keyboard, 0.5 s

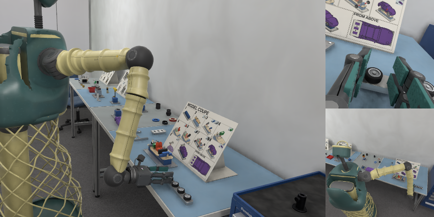R 47 576 1037, 89 16 42, 43 1 -90, 38. Base. Camera 1472, 1 26 97, 100 -6 0

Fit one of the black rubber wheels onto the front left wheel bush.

> a2 r3 w1
